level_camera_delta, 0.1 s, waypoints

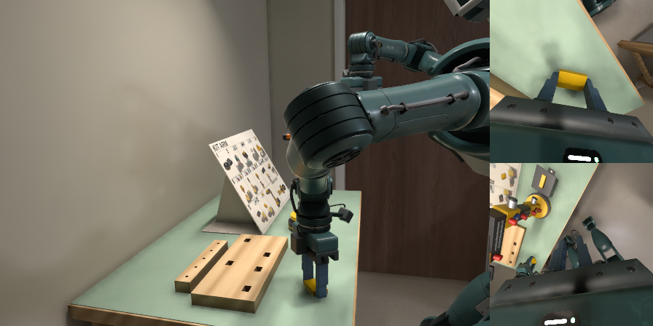R 320 94 1052, -1 100 0, 91 0 42, 20. L 123 392 706, -1 100 0, 29 0 -96, 47. Base. Camera 1164, -1 18 98, 100 5 0

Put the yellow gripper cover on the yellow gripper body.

R500500500500501500500 L501470505501501499490 B500500500
